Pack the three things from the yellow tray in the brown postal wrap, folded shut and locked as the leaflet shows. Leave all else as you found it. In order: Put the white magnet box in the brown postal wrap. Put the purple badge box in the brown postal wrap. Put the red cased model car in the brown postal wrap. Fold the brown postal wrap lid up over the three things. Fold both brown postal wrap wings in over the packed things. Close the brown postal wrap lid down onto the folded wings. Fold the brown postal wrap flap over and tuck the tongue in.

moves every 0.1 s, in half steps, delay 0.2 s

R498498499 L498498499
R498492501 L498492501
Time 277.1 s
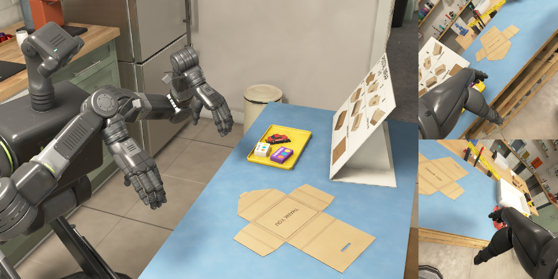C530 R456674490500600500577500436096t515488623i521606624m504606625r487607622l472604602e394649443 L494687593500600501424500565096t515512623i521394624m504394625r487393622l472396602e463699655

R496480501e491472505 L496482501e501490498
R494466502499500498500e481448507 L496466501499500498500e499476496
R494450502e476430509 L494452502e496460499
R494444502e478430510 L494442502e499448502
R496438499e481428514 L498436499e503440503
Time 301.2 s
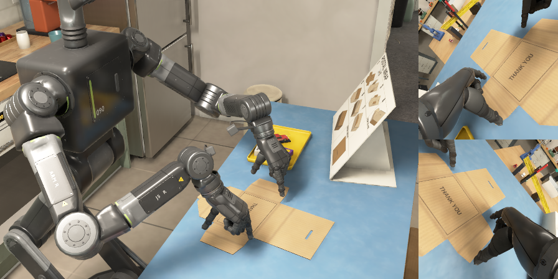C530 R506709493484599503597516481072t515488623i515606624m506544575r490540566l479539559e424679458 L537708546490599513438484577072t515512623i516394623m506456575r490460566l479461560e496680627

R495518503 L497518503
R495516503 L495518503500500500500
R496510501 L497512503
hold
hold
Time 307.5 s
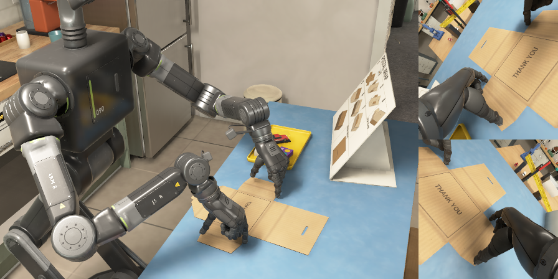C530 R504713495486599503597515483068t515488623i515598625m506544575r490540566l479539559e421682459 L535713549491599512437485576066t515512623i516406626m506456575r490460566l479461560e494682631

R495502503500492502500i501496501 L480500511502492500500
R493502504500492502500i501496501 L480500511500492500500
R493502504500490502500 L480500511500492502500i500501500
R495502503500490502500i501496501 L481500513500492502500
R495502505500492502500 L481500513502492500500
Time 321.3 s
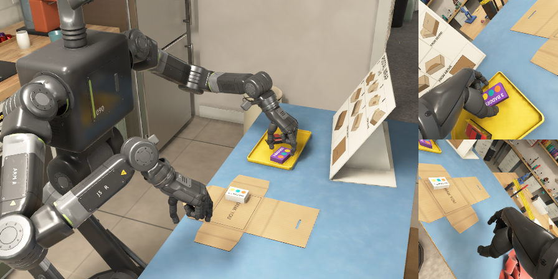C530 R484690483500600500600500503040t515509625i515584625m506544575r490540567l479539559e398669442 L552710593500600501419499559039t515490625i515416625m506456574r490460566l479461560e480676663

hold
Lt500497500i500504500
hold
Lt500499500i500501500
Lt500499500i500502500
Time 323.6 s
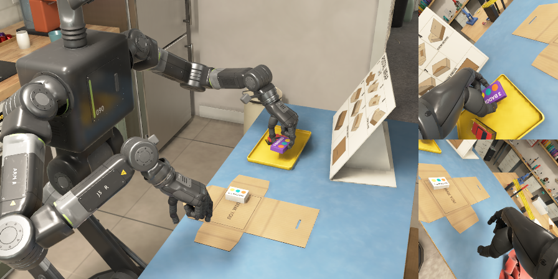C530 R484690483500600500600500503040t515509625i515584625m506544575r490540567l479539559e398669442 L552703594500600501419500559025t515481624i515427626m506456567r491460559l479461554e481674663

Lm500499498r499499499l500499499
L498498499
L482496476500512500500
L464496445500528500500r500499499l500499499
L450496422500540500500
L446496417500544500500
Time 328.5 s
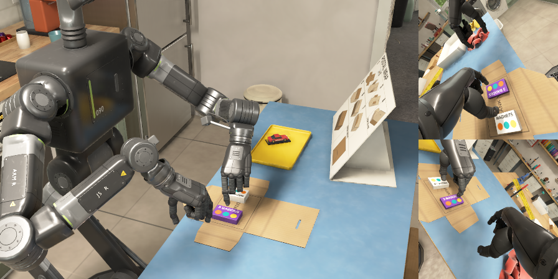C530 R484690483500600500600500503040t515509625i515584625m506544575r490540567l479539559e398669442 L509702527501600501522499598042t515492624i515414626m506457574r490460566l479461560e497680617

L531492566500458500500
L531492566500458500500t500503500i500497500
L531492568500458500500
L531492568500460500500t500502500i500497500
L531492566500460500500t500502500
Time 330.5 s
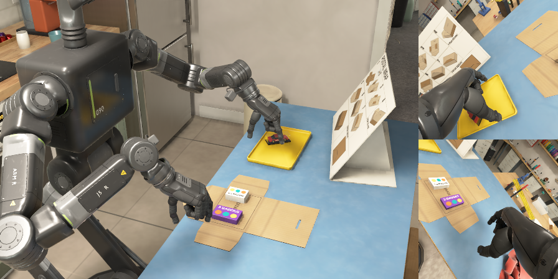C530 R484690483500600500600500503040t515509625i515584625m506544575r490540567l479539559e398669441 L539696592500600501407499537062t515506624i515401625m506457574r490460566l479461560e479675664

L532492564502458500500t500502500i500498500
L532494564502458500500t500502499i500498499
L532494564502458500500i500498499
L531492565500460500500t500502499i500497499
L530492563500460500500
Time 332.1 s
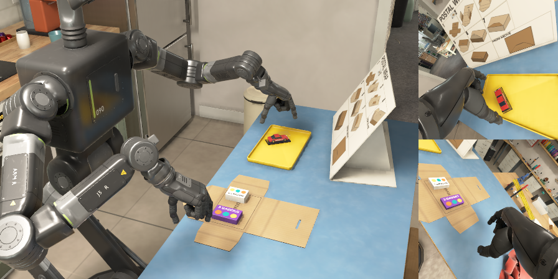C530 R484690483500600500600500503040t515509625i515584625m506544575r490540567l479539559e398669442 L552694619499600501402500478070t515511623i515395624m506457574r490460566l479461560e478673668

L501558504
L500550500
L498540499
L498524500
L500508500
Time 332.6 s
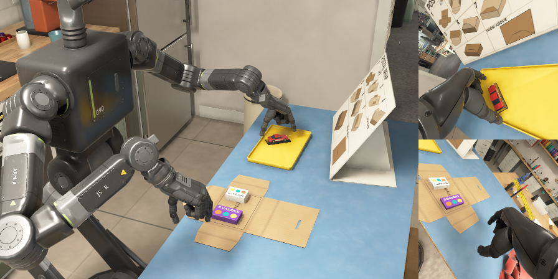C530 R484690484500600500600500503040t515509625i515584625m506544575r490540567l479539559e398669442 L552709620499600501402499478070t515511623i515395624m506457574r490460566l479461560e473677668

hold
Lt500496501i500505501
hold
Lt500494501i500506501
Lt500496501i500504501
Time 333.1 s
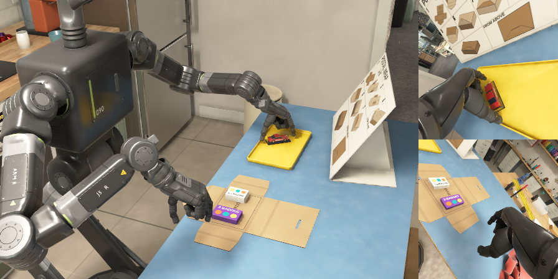C530 R484690483500600500600500503040t515509625i515584625m506544575r490540567l479539559e398669442 L552712620499600501402499478067t515509624i515399625m506457574r490460566l479461560e472678668

Lt500492502i500508502m500500498r500500499l500500499
Lt500498500i500501500m500499500r500500501l499500500
Lt500497500i500504500m500500499r499500500l500500499
Lt500494501i500507501m500500498r500499498l500499498
Lt500490501i501511501m500500497r500500497l501499497
Lt500490501m500500497r500500497
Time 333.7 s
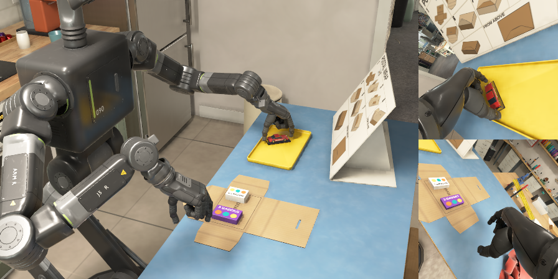C530 R484690483500600500600500503040t515509625i515584625m506544575r490540567l479539559e398669442 L552712620499600501402500478056t515502625i515406626m506456573r490460566l478461559e472678668

L498496500m500500497r500500497l501499498
L500484500m500500497r500500497l500500498
L500466500i500509501m500500497r500500497l500500498
L500444498m500500497r500500497l500500498
L498436499
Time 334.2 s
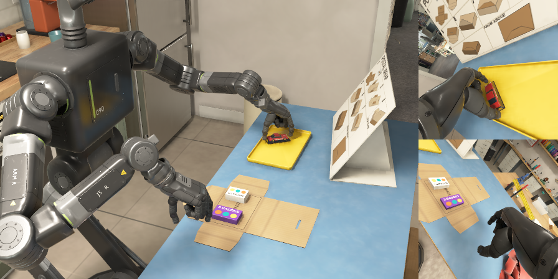C530 R484690484500600500600500503040t515509625i515584625m506544575r490540567l479539559e398669442 L552710620499600501402500478054t515500625i516408626m506456568r490460561l479460555e472678668

L500452498m500500497r500499497l500499498
L500478498
hold
Lt501491501m500499498r499499499l500499499
hold
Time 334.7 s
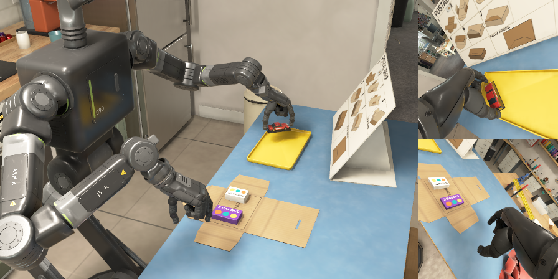C530 R484690483500600500600500503040t515509625i515584625m506544575r490540567l479539559e398669442 L552700620499600501402500478054t515500625i515407626m506456564r490459557l478459552e475675668

hold
Lr500498499
hold
L500498498
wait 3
L479498458500508500500
L458498416500518500500
L445496388500522500500
L445496388500522500500
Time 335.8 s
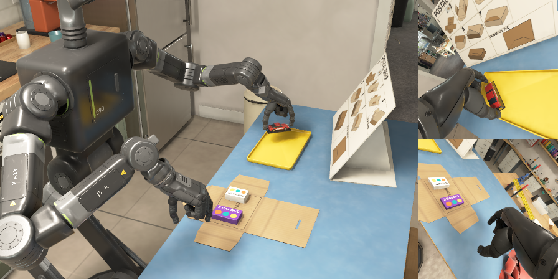C530 R484690483500600500600500503040t515509625i515584625m506544575r490540567l479539559e398669441 L552700619499600501402499478054t516500625i515407626m506455562r490457556l478458551e475676667

L445496388500522500500e523526445
L446496392500522500500e525524442
L446494392500522500500
L444494392498522500500
L444494392498522500500
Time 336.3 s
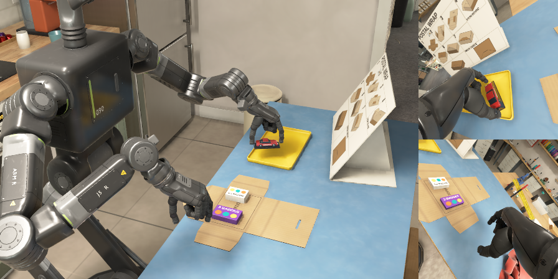C530 R484690483500600500600500503040t515509625i515584625m506544575r490540567l479539559e398669441 L540700593500600501400500497054t516500625i515407626m506455562r490457556l478458551e481682654

L444496392500522500500
L444496390500524500500
L446496392500522500500
L447496394499522502500e514508414
L446494392499522502500e511504413
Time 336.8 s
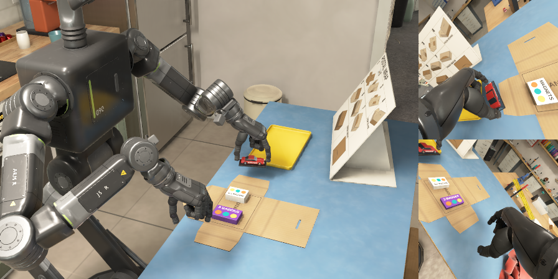C530 R484690483500600500600500503040t515509625i515584625m506544575r490540567l479539559e398669442 L525699563500600501402500518054t516500625i515407626m506455562r490457556l478458551e486689635

L446496392498522500500
L448500398500522500500
L460518421500516500500
L476536452498510500500
L487550481498504500500
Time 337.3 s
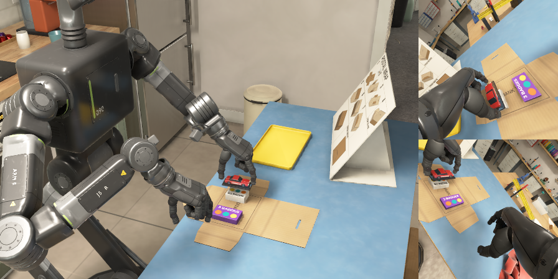C530 R484690483500600500600500503040t515509625i515584625m506544575r490540567l479539559e398669442 L513699536499600501407499535054t516500625i515407626m506455562r490457556l478458551e488690613

L495550497
L499542502
L501534504t500493501i500507501
L500520502t500498500i500502500
Lt500501500i500499500
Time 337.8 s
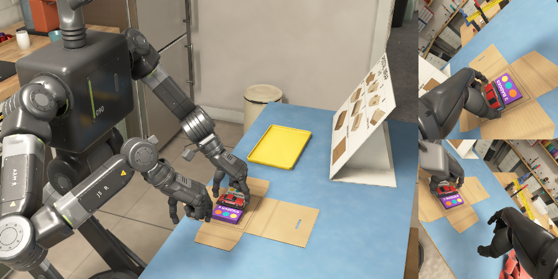C530 R484690483500600500600500503040t515509625i515584625m506544575r490540567l479539559e398669442 L509709529499600501408499539054t516500625i515407626m506455562r490457556l478458551e484693611

Lt500501500i500499500
Lt500502500i500498500
Lt500502500i500498500
Lt500503500i500497500
Lt500503500i500496500m500501504r500502504l501502502
Lt500503499i500496499m500501506l500501503
Li500497499m500500507r500502507l501502505
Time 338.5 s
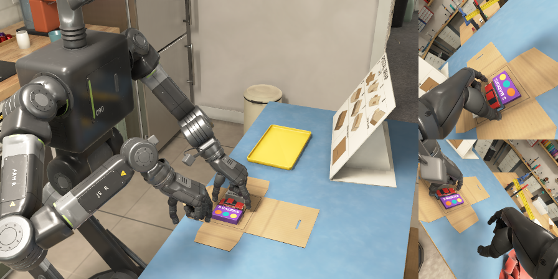C530 R483690483500600500600500503040t515509625i515584625m506544575r490540567l479539559e398669442 L509712529499600501408499539060t515504625i515403626m506455562r490457556l478458551e483694612

L500494502t499502499m500500506r500500504l500501504
L499472502i500498500m500500505r500500504e513490495
R499498504t500502500i499499500 L499448504t500501500i500499500m500500504r500500502l500500502
R496500517500496500500t500505500i500494500m500500499r500500499 L505440513500502500500r500500502
R493506537500494500500t500501500i500498500 L513446526t500499500i500502500m500500501r500500502l500500502
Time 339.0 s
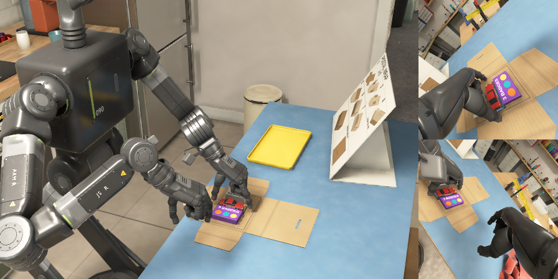C530 R483690483500600500600500503040t515509625i515584625m506544575r490540567l479539559e398669441 L509711529499600501408499539066t515508624i515398625m506456572r490459563l478460557e483693612

R487512565500488500500t500503500i500496500 L521460544500504500500
R485516590500484500500t500507499i500493499 L528474561500506500500t500498500i500502500r500501501l501501501
R482516603500480500500t501521497i502479497m500500497r500501498l500500498 L534482570500506500500
R481516606500480498500t500501500i500497500m500500501r500500501l500500501 L533486568500506500500i500502500
R480522602501482487500t500501501i499501501m500500501r500500501l500500501e516538533 L526496553t500499500
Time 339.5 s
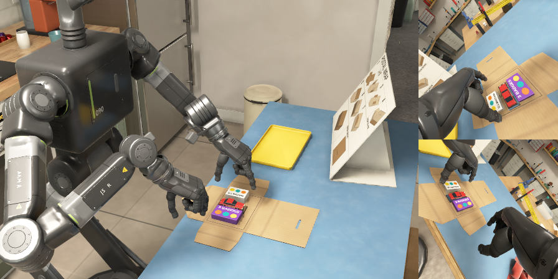C530 R481692494500600500599500510032t515514624i515578625m506544574r490540566l479539559e401673444 L513699537500600501409499542064t515507624i515400625m506456574r490459566l478461559e488690616

R480530600505484478500t500501500i499499500r500500501l500500501 L518508539500504500500
R481534597509486471500t500501500i500499500 L513518526t500498500
R482534595510486467500t500505499i500496499 L511522520500504500500t500497500i500501500
R484534595512488464500t501517496i502484496m500500498r500500498l500500498 L511524518t500495501i500506501
R485538597512488464500t500503501i500498501m500500501r499500500l501500500 L511524520500502500500t500498500i500502500
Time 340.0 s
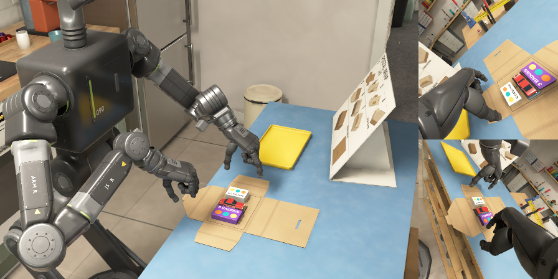C530 R477699519512599503596487525018t515523624i515569625m506544574r490540566l479539560e403684453 L519700549500600501411499545061t515505624i515402625m506456574r490460566l479461559e487689629

R485538598510488465500t500498501m500500501r500500501l500500501 L511526520500502500500
R485536590508488467500t500504499i500497499m500500499r500500499l501500500 L513524517e495494530
R490522558507490478500t500498500i499501500m500500501r501500500l500500501 L509516512500502500500e499494521
Rm500500501
R502502501m500500501r500500501
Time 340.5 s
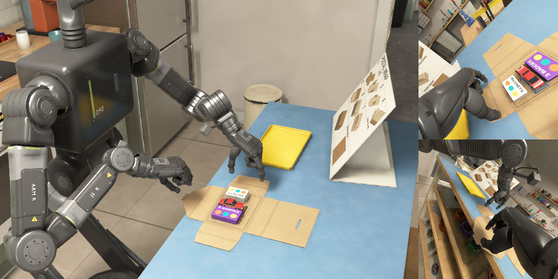C530 R474707543539591515585458532010t515529624i516564625m506544574r490540566l479539559e389697468 L522706554500600501412499547056t515502624i515405625m506456574r490460566l479461559e485689636

R501500498
hold
hold
hold
R501500498l500500499
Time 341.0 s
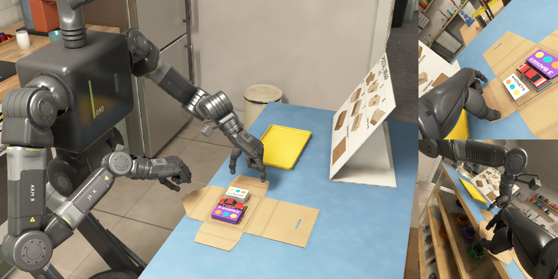C530 R474708546543589517582454533012t515527624i515566625m506543574r490540566l479539560e387698469 L522707554500600501412499548056t515502624i515405625m506456574r490460566l479461559e485688637

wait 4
Lt500501500i500499500
Lt500504500i500495500
Lt500507499i500495500
Lt500509499i500493499
Li500495499
Li500496499
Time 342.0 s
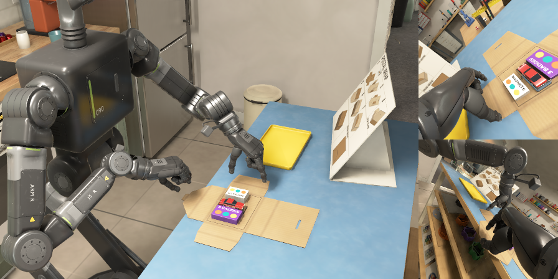C530 R474709546543589517582454533013t515527624i515566625m506543574r490540566l478539559e387698469 L522707554500600501412499548064t515507624i515399625m506456574r490460566l479461559e485688637

hold
hold
R499504496 L499524496t500493501i500503501
R500512494500500498500 L499548496t500491502i500508502
R501522496 L497550497t500492501i500510502
R500530498 L500532498t500494501i500503501
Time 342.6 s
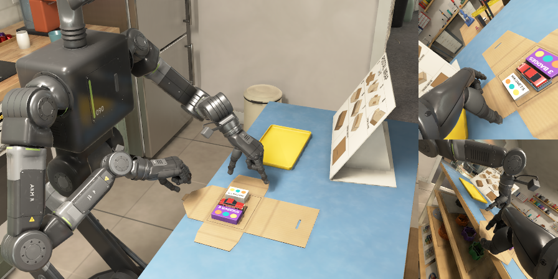C530 R474709546543589517582454533013t515527624i515566625m506543574r490540566l478539559e387698469 L522710554499600501412499548067t515508624i515396624m506456574r490460566l479461559e485689637

R500534500501500498500 L500518500t500490501i500505502m500500498r500500498l500499498
R501532498 L500518500t500501500i500499500m500500501r500500501l500499500
R509520496500500500500 Lt500496500i500504500m500501500r500500499
R517508494 Lt501491501i501508501m500500497r500499498l500500498
R521502493499500502500 L500518502t501488501i501511501m500500497r500500497
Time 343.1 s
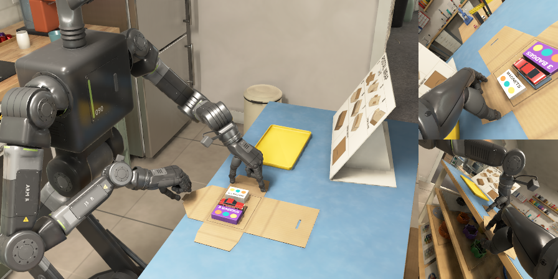C530 R474716545544588518582452533013t515527624i515566625m506543574r490540566l478539559e383697469 L522715553500600500412500548058t514503625i514403626m506456574r490460566l479461559e482690638

R521500493499500504500 Li501512501m500500497r500500497
R515496494495500512500e539496490 Lm500500497r500500497l501499498
R510494500493500520500e554496493 Lt501487501m500500497r500500497l501499498
R508494500492500525500t500503500i501497500
R509494502490500527500t500508498i501492498m500500497r500500497l501500498 Lt501486501i501511501m500500497r500500497l500500498
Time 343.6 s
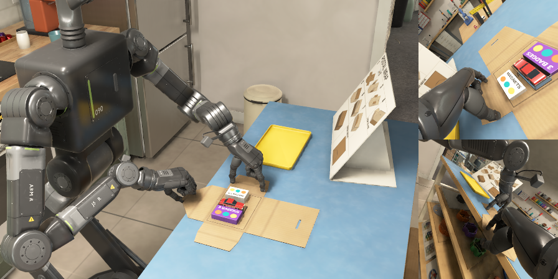C530 R477717544539591515584458534013t516526624i515566625m506543574r490540566l478539559e388697468 L522715553500600500412500548057t514502624i514406626m506456569r490459561l479460556e482691638

R507494502490500525500t500513497i502488497
R507494502490500525500t500514497m500500497r500500497l501501497 Lt501489501i501509501m500500497r500499497l500500498
R506496500491500523500t500511498m500500497r500500497 Lt501492501i501506501m500500497l500499498
R508496500491500523500t499505499i500496499m500500497r500500497l501500498 Lt501494501i501504501m500499498r499499499l500499499
R514496499488500528500t499501500i499500501m500500497r500500497l500500498 Lt501495501i501503501m500499501r499499501l500500501
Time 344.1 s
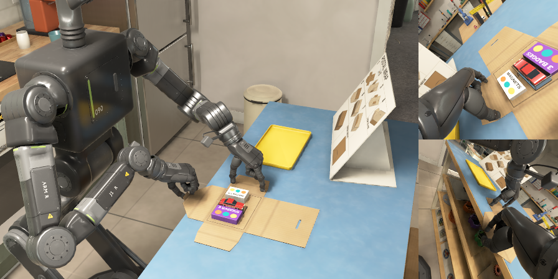C530 R477716544520598508591479536001t517534623i517558623m506543571r490540563l479540557e402697469 L522715553500600500412500548055t514501624i514407626m506456565r490459557l479460553e482690638

R518494498488500534500t499500500i499502501m500500497r500500497l500500498 Lt501496500i501502500m500500503r500500502
R519494495489500532500t499499500i499503501r500501498 Lt501493501i501505501r500500502l501501502
R521494495491500523500i499505501r499502500l500501500 Lt501489501i501510501m500500501l501500500
R521496493t498499500m500500502r499501501l500500501 Lt501491501i501507501m500499498r500499499l500499499
R518498491500500500500i499504501m500500503r500500502l500500502 Lt501493501i501505501
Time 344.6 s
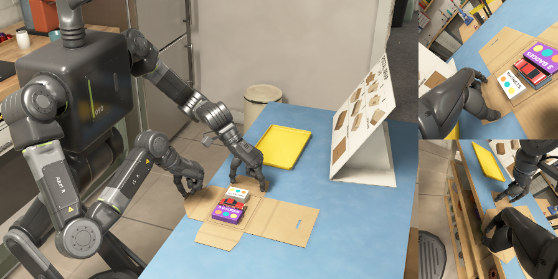C530 R479715544497600499593504537003t517532624i516556623m507544567r490540559l479540554e417696474 L522715553500600500412500548055t515501624i515407626m506456566r490459559l479460554e482690638

R516502490502500491500t498500500m500500503r500500503 Lm500500499
R514500490503500489500i500502501m500500502r500500502l500500502
R506488492504502491500t497500500i499504501m500500502r500500502 Lt500492501i500506500
R498474490t497500500i500504501m500500502r500500502l500500502 Lt501490501i501509501
R492458469501510498500t498493500i500510500m500500502r500500502 Li501510501m500500499r500499499l500500499
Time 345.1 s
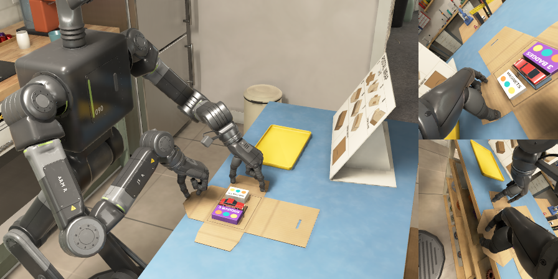C530 R482714543498600499593502537010t518528625i516562625m507543570r490541562l478540556e419695474 L522715553500600500412500548055t515501625i515406626m506455565r490458558l478458552e482690638

R494446442500518498500t499499500i500503500m500500502r500500502l500500502 Lt501491501i501507501
R503442421500524500500t499494500i499506500m500500502r500500502 Lt501493501i501506501
R520446415500524500500t500498500i500502500m500500502 Lt500493501i500505501l501500500
R553464425500520502500t500492500i500507500r500499501l501499501 Lt500494501m500500501r500501501l501500501
R586480439499514504500t500499500i500501500 Lt501493501
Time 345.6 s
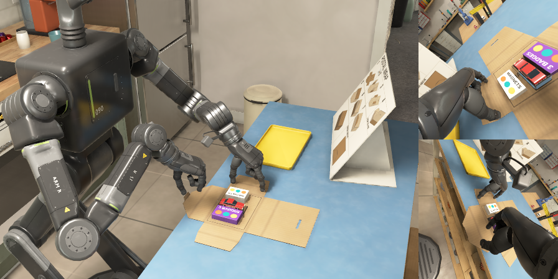C530 R481703531500600500597500525018t515524625i515570625m507543573r490541565l478540559e418692469 L522715553500600500412500548055t515501625i515407626m506456564r490457557l478458552e482690638

R607490451499512504500t500495500i500506500e557468498 Lt501489501i501509501
R612492452499510504500t500498500i500502500 Lt501488501i501511501m500500499r499499499l500500499
R613492449499510504500t500493500i500507500
R609494450499510504500t500498500i500501500 Lt501487501r500499498
R607500451500510502500t500494500i500506500 Lm500499499
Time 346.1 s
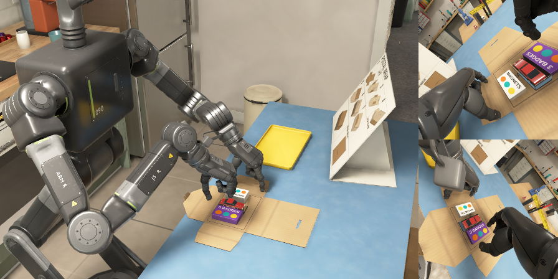C530 R503698517497600500599503514027t515518625i515576625m507543574r490540566l479539560e427685466 L522715553500600500412500548055t514501625i514407626m506456564r490457557l478459552e482690638

R605510449500508500500t500490500i500510500
R604518445500508498500t500485500i500515500
R603524443500506498500t500483500i500516500
R603530443500506498500t500483498i500516498
R594530448498506499500t500488498i500511498
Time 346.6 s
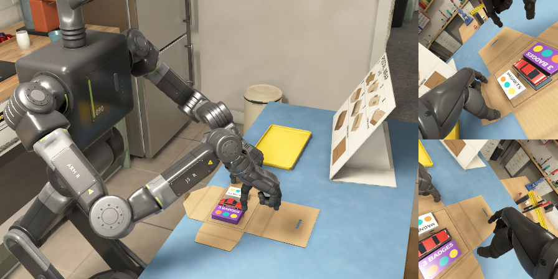C530 R529700504494600500600506506049t515503625i515591626m507543574r490540566l479539560e441677470 L522715553500600500412500548054t514500625i514407626m506455563r490457556l478459551e482690638

R563520464 Lt501489501i501509501
hold
R505502497
Lt501490501
Li501508501
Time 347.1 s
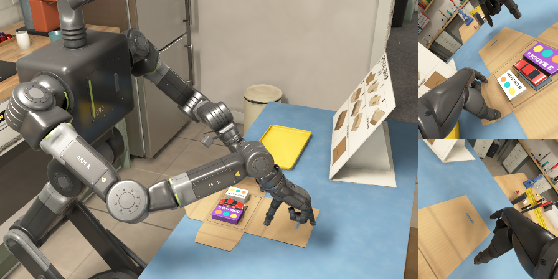C530 R545705496494600500600506503071t515488623i515606624m507543574r490540566l479539560e450671475 L522715553500600500412500548054t515500625i514408626m506455563r490457556l478459551e482690638

hold
R500500500
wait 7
R513510501t500508501i500496501
R525518500500500502500t500511502i500493502 Lt501489501i501509501
R533524502501500504500t500514500i500489501
R535522501t501512496i500486496
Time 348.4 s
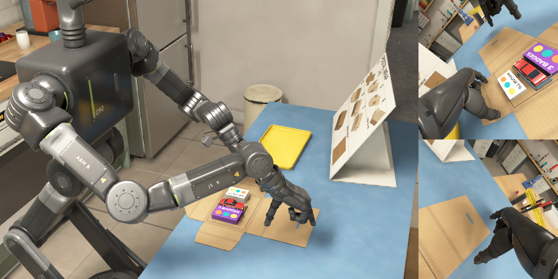C530 R546705496495600499600505503069t515490623i515604624m507543574r490540566l479539560e450671476 L522715553500600500412500548054t515500625i514408626m506455563r490457556l478459551e482690638

R532524502499500502500t500511489i500489494
R529524501499500502500t501512484i500490487 Lt501488501
R521532501t500506490i501490486
R510536500t500505492i500496492
R500536500500500500500t500501498i500498497
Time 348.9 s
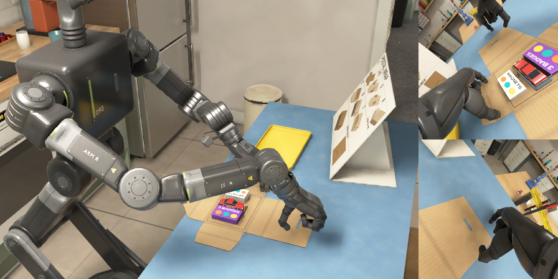C530 R553711497492600499600508503037t516511614i515584618m507543574r490540566l479539560e457666483 L522715553500600500412500548054t515500625i514408626m506455563r490457556l478459551e482690638

R496530501t500506498i500496500m500500499r500500499l500500499
R492518502t500501499i500498498m499500500r500501500l501500500
R491506504t500504499i500496499m500500499r500500499l500500499
R488502503t500498500i500501499m500500501r500500501l500500501
R489500505t500498500i500502499
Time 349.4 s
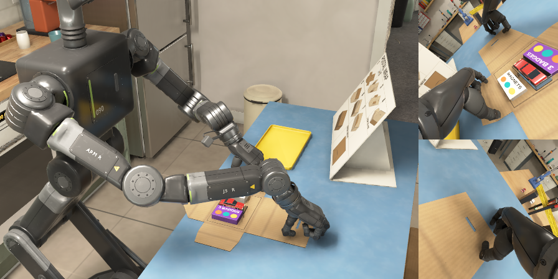C530 R554719497492600499600508503026t516518607i516576609m506543574r490540566l479539559e457668486 L522715553500600500412500548054t515500625i514408626m506455563r490457556l478459551e482690638

R492500502
hold
hold
R498500500
R494500501
Ri500498500
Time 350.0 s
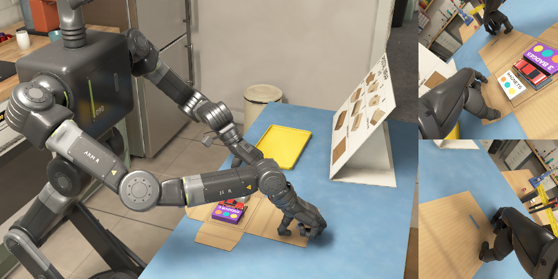C530 R552719498492600499600508503030t516516607i516579607m506543575r490540567l479539560e455670484 L522715553500600500412500548054t515500625i514408626m506455563r490457556l478459551e482690638

hold
Ri501496499
Ri501495499
Ri501494499
R499498502
R497492503i501494499
R497488503i501493499
R495484503
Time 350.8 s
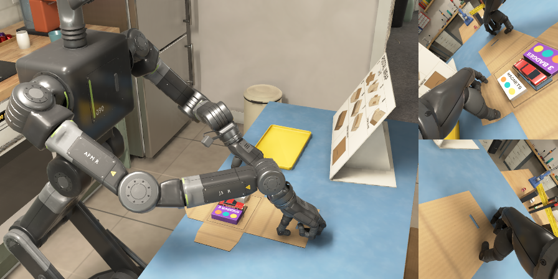C530 R551719498492600499600508503030t516516607i516580608m506543575r490540567l479539560e455670484 L522715553500600500412500548054t514500625i514408626m506455563r490457556l478459551e482690638

R495482505
R495482505i501493499
R495480505i501492498
R494476508
R492474508
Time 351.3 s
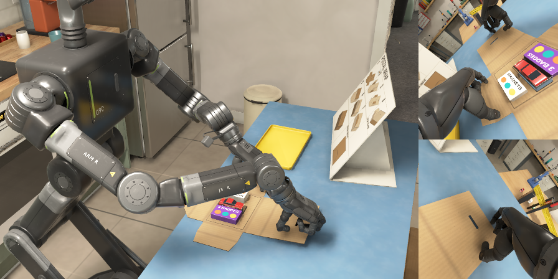C530 R551715498492600499600508503030t516516607i516579608m506543575r490540567l479539560e454670483 L523714553500600500412501548053t514500625i515409627m506455563r490457556l478459551e482690638

R492472508
R490470509500500502500i501492498
R488468511500502502500
R484466512500504500500i501491498e496496484
R481466515502504500500
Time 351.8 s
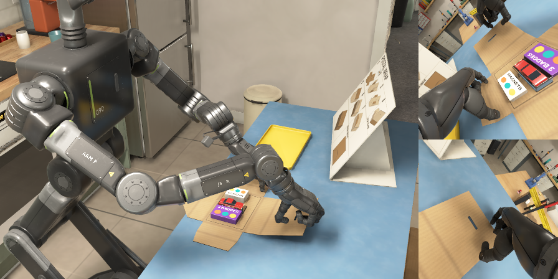C530 R550708498492600499600508502029t516516607i516579608m506543575r490540567l479539560e454669481 L523714553500600500412501548053t514500625i515409627m506455563r490457556l478459551e482690638

R477466516502506501500
R475468516500508502500i501492498
R475470516500508502500t500502500i500498500l500500499 L497520505
R475472516500508502500t500505499i500498499m500500499r500500499
R473472517500510502500t501511498i501492498m500500497r500500497l501500497
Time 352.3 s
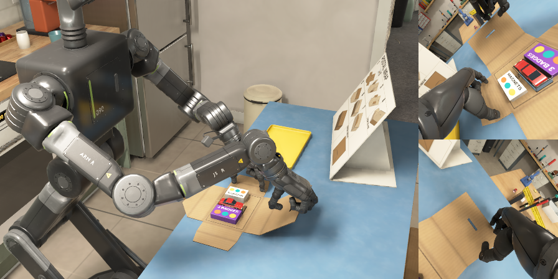C530 R545699501492600500600508495027t516516607i517574606m506543575r490540567l479539560e453668478 L522714553500600500412500548053t514500625i515409627m506455563r490457556l478459551e482691638

R474472519500512500500t502518495i503484494
R472478519500512500500t502515496i503485495m500500497r500500497l501500497
R470484520500512502500t501513496i502487495m500500497r500500497l501500497
R467488518500510502500t500503500i500497501m500500497r500500497
R469494518500508502500t501507498i501493500m500500497r500500497l500500498
